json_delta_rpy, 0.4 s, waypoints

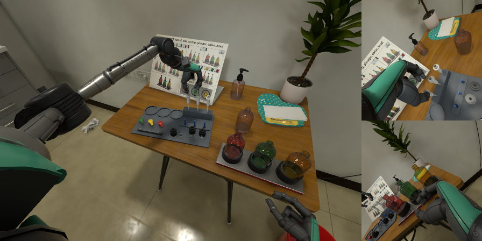R 376 -100 818, 53 84 -14, 84 -54 0, 15, tips 15 32 124, 23 61 125, 6 62 125, -10 40 66, -22 39 60. L 647 272 923, 0 -1 -100, -88 48 0, 34, tips 15 -23 125, 24 -71 125, 6 -72 125, -10 -40 66, -21 -39 60. Base. Head 27 39. Camera 128 39 1304, 61 35 -71, 45 -89 -5

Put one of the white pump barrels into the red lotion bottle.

{"right": {"position": {"x": -0.3, "y": 0.0, "z": 0.1}, "grip": 0.16, "thumb": {"thumb_x": -0.2, "thumb_y": -0.5, "thumb_z": 0.4}, "index": {"index_x": 0.0, "index_y": 0.1, "index_z": 0.0}, "middle": {"middle_x": 0.0, "middle_y": 0.2, "middle_z": -0.6}, "ring": {"ring_x": -0.1, "ring_y": 0.7, "ring_z": -0.2}, "little": {"little_x": 0.2, "little_y": 0.1, "little_z": -0.1}}, "left": {"position": {"x": 5.9, "y": 18.6, "z": -10.3}, "rotation": {"roll": 0.2, "pitch": -0.4, "yaw": 0.0}, "thumb": {"thumb_x": 0.1, "thumb_y": 0.3, "thumb_z": 0.0}, "index": {"index_x": 0.0, "index_y": -0.8, "index_z": 0.0}, "middle": {"middle_x": 0.0, "middle_y": -0.3, "middle_z": 0.1}, "ring": {"ring_x": 0.7, "ring_y": 0.0, "ring_z": -0.5}, "little": {"little_x": 0.2, "little_y": -0.1, "little_z": 0.0}}, "base": {"forward": 0.0, "left": -0.1, "turn_left": 0.0}}
